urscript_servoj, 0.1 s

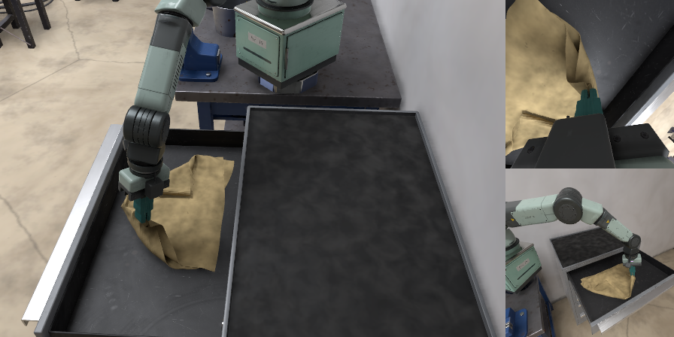R joints 76 76 16 55 -31 40 -54, 225 -674 85, 0 -23 -97, 3 -97 23, 2. Camera 885 -938 850, -55 48 -68, 67 75 0
servoj([1.3348, 1.3333, 0.2857, 0.9616, -0.5434, 0.6966, -0.9344])
rq_move(249)

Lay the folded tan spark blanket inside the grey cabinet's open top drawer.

servoj([1.3056, 1.3409, 0.2191, 0.9431, -0.5265, 0.6323, -0.7717])
rq_move(255)
